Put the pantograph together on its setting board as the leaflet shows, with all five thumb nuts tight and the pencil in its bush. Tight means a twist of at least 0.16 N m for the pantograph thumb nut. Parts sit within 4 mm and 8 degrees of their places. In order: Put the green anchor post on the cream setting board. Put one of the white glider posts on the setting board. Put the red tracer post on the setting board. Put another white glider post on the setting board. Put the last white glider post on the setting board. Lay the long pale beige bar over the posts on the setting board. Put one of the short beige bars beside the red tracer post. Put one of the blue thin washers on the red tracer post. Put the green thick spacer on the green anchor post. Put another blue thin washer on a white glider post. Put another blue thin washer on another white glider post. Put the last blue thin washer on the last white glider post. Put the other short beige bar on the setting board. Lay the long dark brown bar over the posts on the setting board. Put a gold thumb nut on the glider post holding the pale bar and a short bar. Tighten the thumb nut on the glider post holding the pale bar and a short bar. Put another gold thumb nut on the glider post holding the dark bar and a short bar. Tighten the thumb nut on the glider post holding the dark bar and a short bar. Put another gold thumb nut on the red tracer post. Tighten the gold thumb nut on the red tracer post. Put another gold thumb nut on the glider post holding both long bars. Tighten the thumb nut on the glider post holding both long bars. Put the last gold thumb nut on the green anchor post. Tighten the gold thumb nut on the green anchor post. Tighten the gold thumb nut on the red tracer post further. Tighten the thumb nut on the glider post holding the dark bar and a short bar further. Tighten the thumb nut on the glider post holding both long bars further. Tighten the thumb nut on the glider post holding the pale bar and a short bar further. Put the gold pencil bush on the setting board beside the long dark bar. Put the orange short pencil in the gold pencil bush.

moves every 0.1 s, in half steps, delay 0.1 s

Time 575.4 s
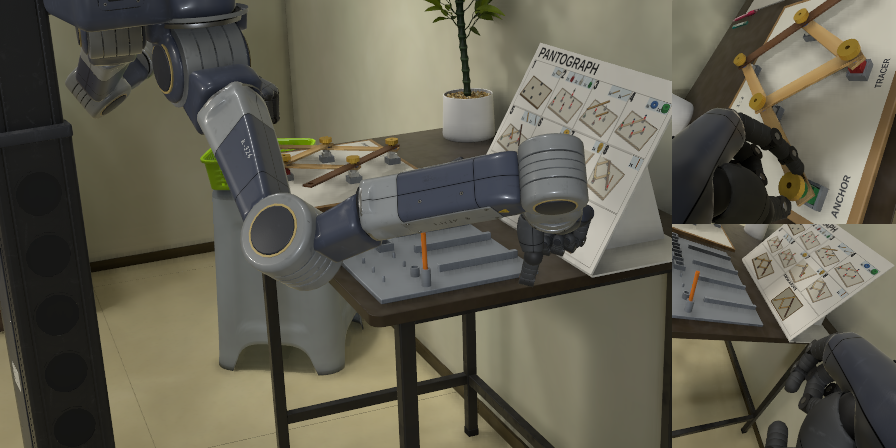C520 R549627557492595529532475591016t518525607i517568608m506543574r490540566l478539560e480609541 L451644799503600499406503534001t502464624i528440626m506455569r490458562l479459556e382605752

Lt503506500i497494500
Lt511508500i490492500
Lt515508500i485493500
Lt513504500i488497500
Lt508497500i494504500
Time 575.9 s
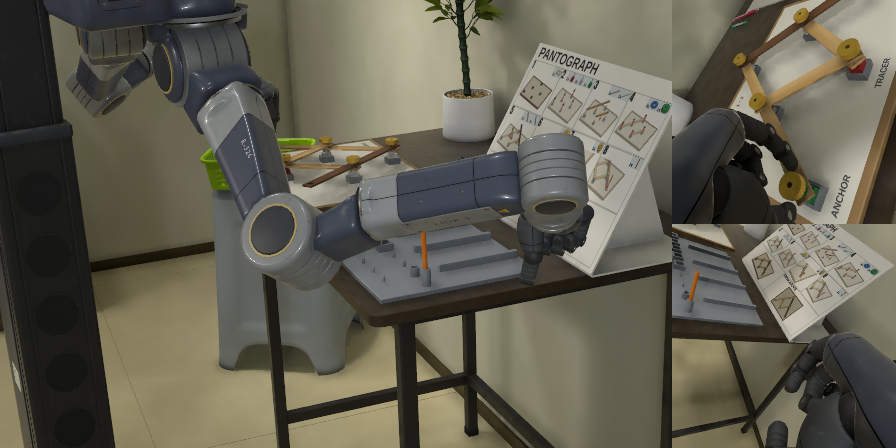C520 R549627557492595529532475591016t518525607i517568608m506543574r490540566l478539560e480609541 L451644799503600499406503534013t508472624i521432625m506455569r490458562l479459556e382605752

Lt503490499i499510499
Lt501487498i501513498
Lt498489497i502512497
hold
Lt497490497i503512497
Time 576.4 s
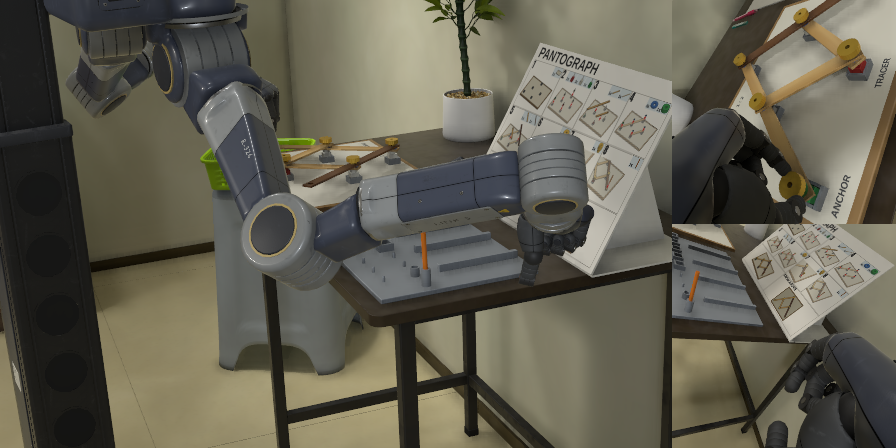C520 R549627557492595529532475591016t518525607i517568608m506543574r490540566l478539560e480609541 L451644799503600499406503534010t515469624i515434625m506455569r490458562l479459556e382605752

Lt496489498i504512497
Lt496488498i505513497
Lt496486498i505513497
Lt497486498i504513497
Lt499485498i502513497
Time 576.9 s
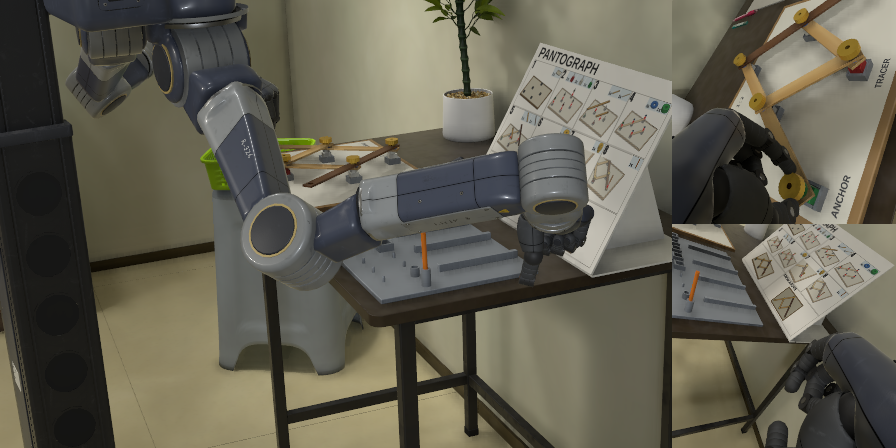C520 R549627557492595529532475591016t518525607i517568608m506543574r490540566l478539560e480609541 L451644799503600499406503534008t508468624i521436625m506455569r490458562l479459556e382605752

Li501513497
Lt497498499i503503499
Lt496501499i505500499
Lt496502500i503498500
Lt500505500i499495500
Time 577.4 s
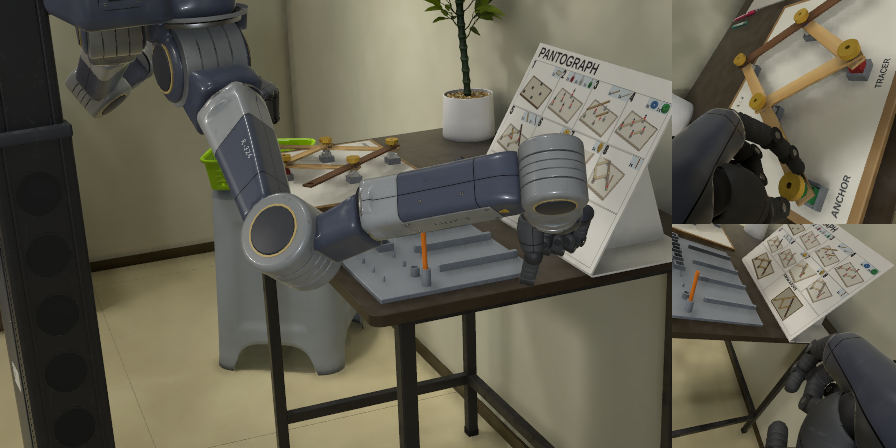C520 R549627557492595529532475591016t518525607i517568608m506543574r490540566l478539560e480609541 L451644799503600499406503534002t500465624i529440625m506455569r490458562l479459556e382605752

L498500500t508508500i492492500
Lt514508500i486492500
Lt515506500i487495500
Lt510500499i492501499
Lt505493499i498508499
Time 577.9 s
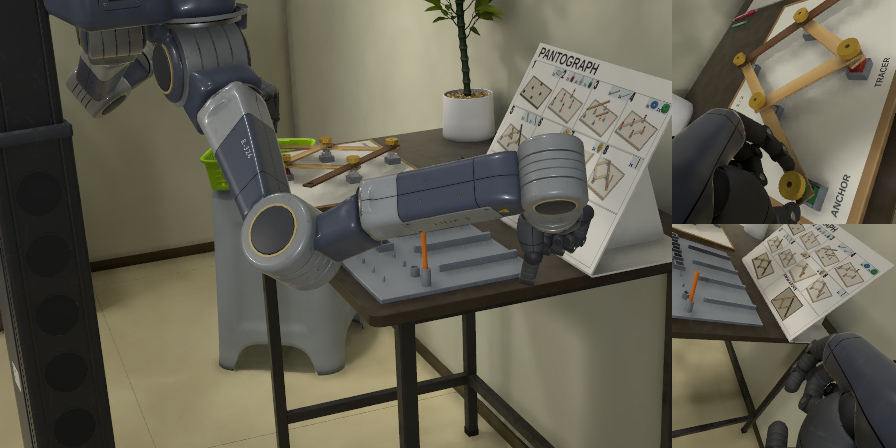C520 R549627557492595529532475591016t518525607i517568608m506543574r490540566l478539560e480609541 L451644800503600499406503534015t511473624i518431625m506455569r490458562l479459556e382605752

Lt502488498i501513498
Lt498488498i501512498
hold
Lt497490497i502511497
Lt497489497i504512497
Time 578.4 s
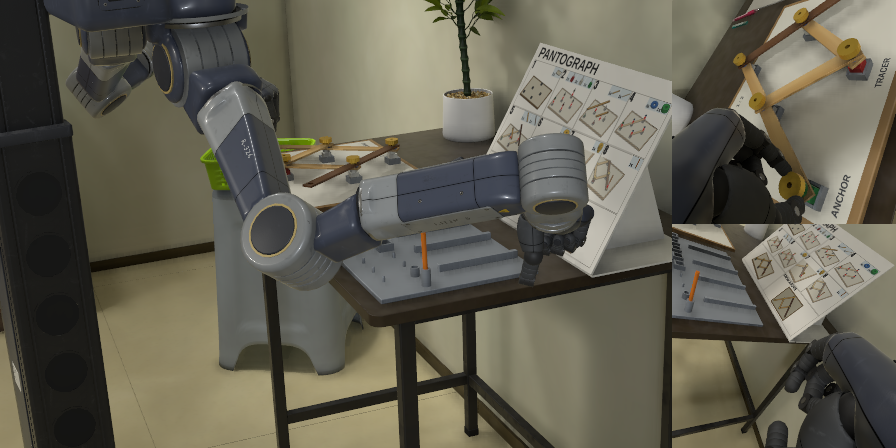C520 R549627557492595529532475591016t518525607i517568608m506543574r490540566l478539560e480609541 L451644799503600499406503534009t514469624i515435625m506455569r490458562l479459556e382605752

Lt496488498i505512497
Lt496487498i505513497
Lt497486498i505513497
Lt498486498i503514497
Lt500486498
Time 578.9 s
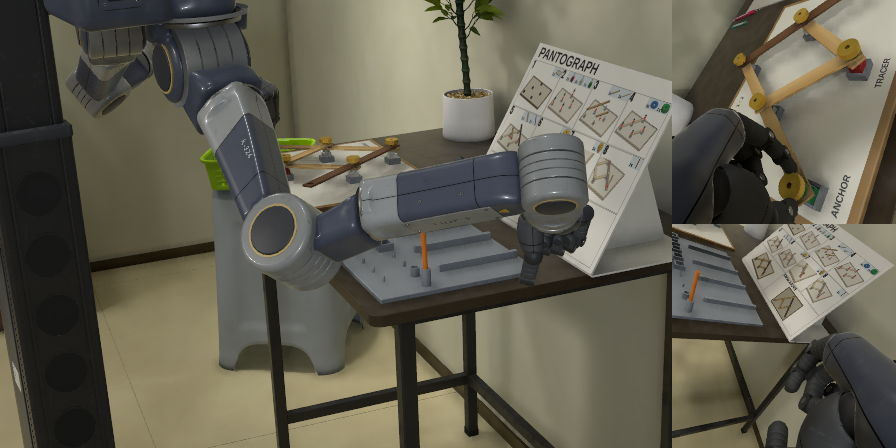C520 R549627557492595529532475591016t518525607i517568608m506543574r490540566l478539560e480609541 L451644799503600499406503534007t507467624i523436626m506455569r490458562l479459556e382605752

Lt496497499i502504499
Lt496499499i504501499
Lt496501499i505499499
Lt499503500i502497500
Lt505507500i495494500
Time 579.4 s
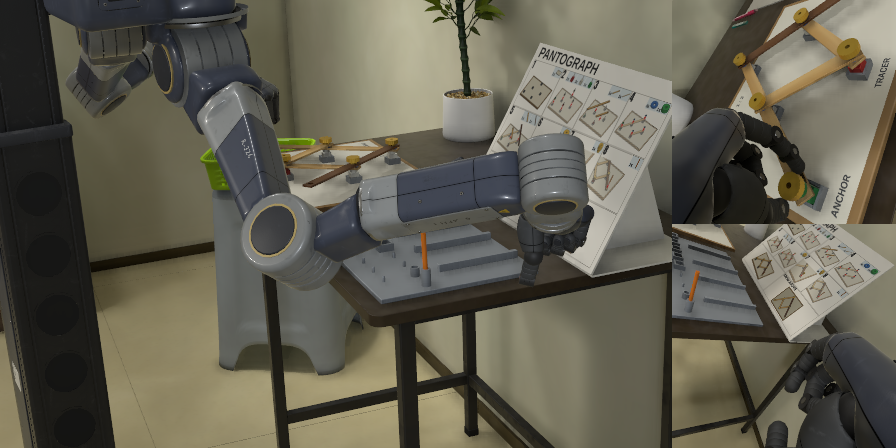C520 R549627557492595529532475591016t518525607i517568608m506543574r490540566l478539560e480609541 L451644799503600499406503534002t500465624i529439625m506455569r490458562l479459556e382605752

Lt512509500i488493500
Lt515507500i485494500
Lt512502500i490498500
Lt506495499i495505499
Lt503489498i500511498
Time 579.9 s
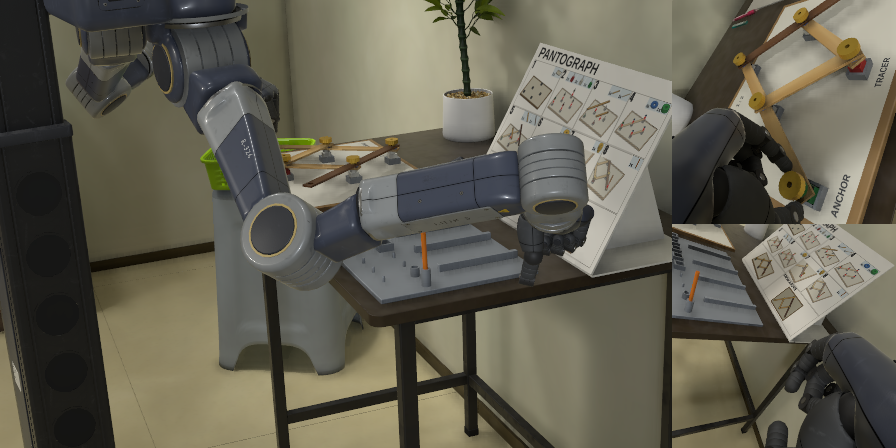C520 R549627557492595529532475591016t518525607i517568608m506543574r490540566l478539560e480609541 L451644800503600499406503534015t514473624i516431625m506455569r490458562l479459556e382605752

Lt501487498i501513498
Lt498490498
Lt497490498i502511497
Lt497489497i504512496
Lt497489497i505512496
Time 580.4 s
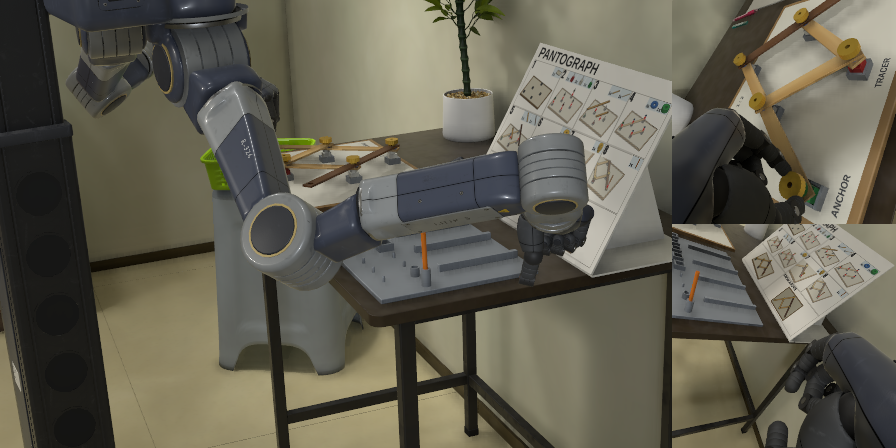C520 R549627557492595529532475591016t518525607i517568608m506543574r490540566l478539560e480609541 L451644799503600499406503534010t514469624i515434625m506455569r490458562l479459556e382605752

Lt496487497i505512497
Lt496486498i504513497
Lt498486498i503513497
Lt500486498i502513497
Li500513497
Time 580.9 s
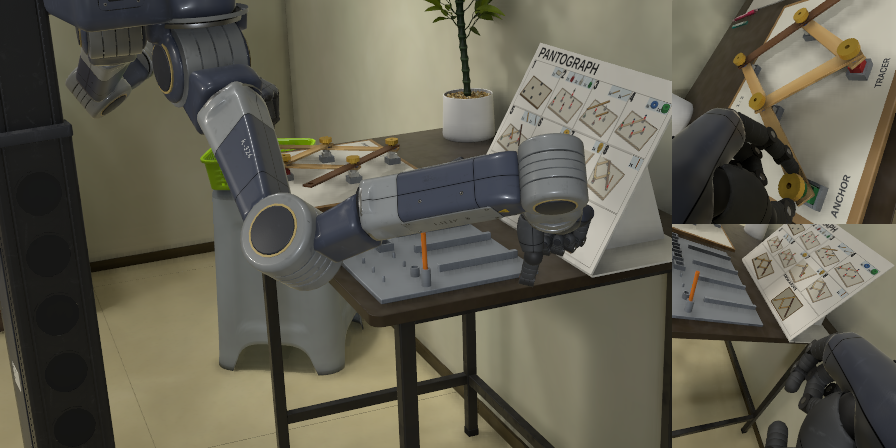C520 R549627557492595529532475591016t518525607i517568608m506543574r490540566l478539560e480609541 L451644799503600499406503534005t505467624i524438625m506455569r490458562l479459556e382605752

Lt496498500i503502500
Lt495501500i504499500
Lt496502500i503498499
Lt502506500i498495500
Lt509508500i491492500
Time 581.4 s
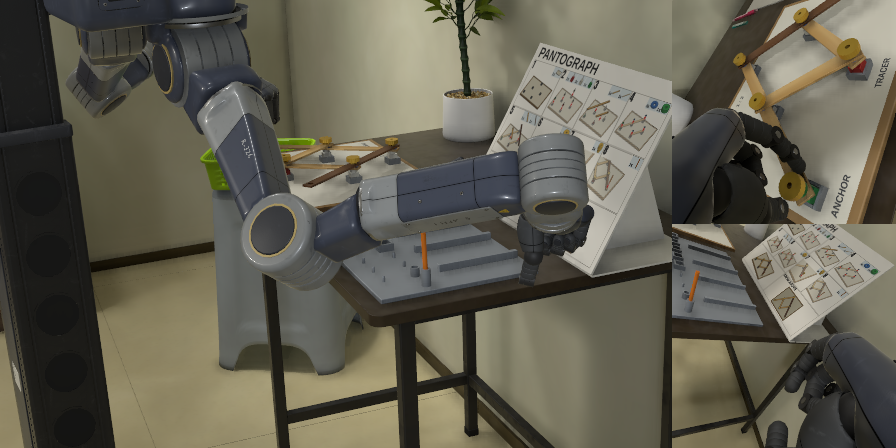C520 R549627557492595529532475591016t518525607i517568608m506543574r490540566l478539560e480609541 L451644800503600499406503534003t498465624i530439625m506455569r490458562l479459556e382605752

Lt515508500i486493500
Lt514504500i487496500
Lt509499499i493502499
Lt504492498i498509498
Lt501488498i501513498
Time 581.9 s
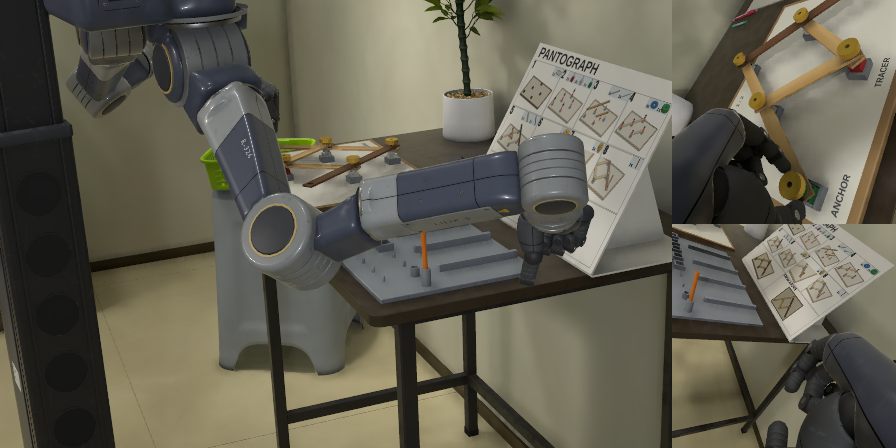C520 R549627557492595529532475591016t518525607i517568608m506543574r490540566l478539560e480609541 L451644800503600499406503534015t514473624i516431625m506455569r490458562l479459556e382605752

Lt499489498i502512498
Lt498490498
Lt497490497i503511497
Lt497489497i504512497
Lt496488498i505512497
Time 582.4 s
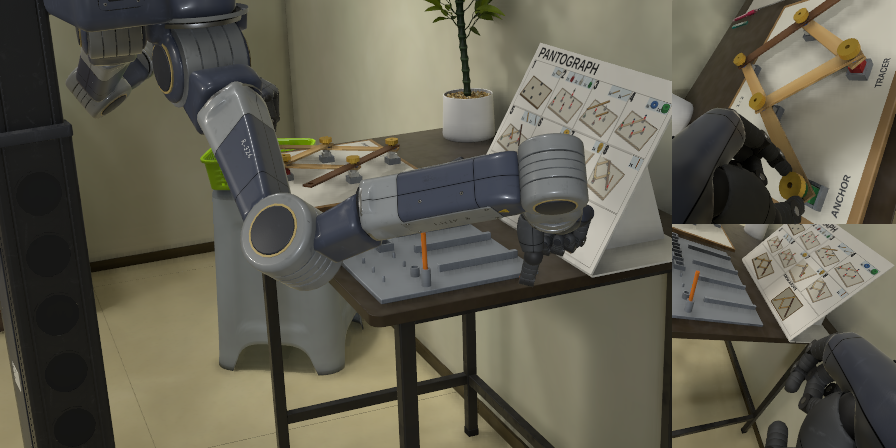C520 R549627557492595529532475591016t518525607i517568608m506543574r490540566l478539560e480609541 L451644799503600499406503534009t514469624i516435625m506455569r490458562l479459556e382605752

Lt496487498i505513497
Lt497486498i504514497
Lt498486498
Lt500486498i500514496
Lt496497499i502503499
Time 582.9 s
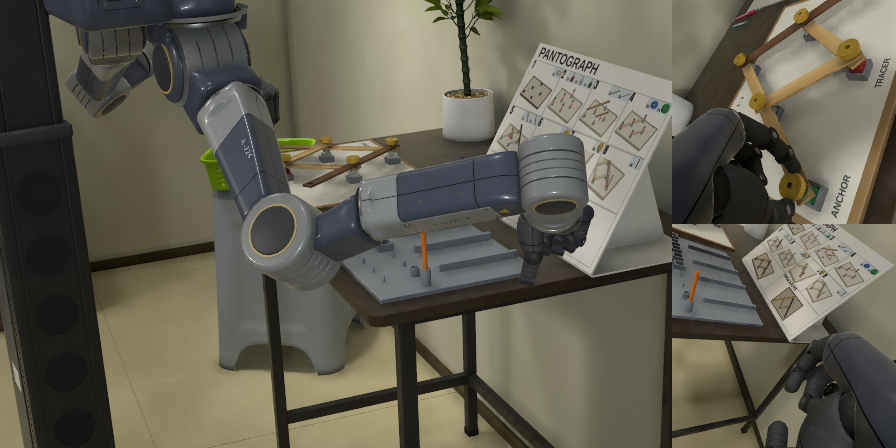C520 R549627557492595529532475591016t518525607i517568608m506543574r490540566l478539560e480609541 L451644799503600499406503534005t505467624i525437626m506455569r490458562l479459556e382605752

Lt496500499i504500499
Lt496502500i504499500
Lt500504500i501497500
Lt506507500i494493500
Lt514508500i487492500
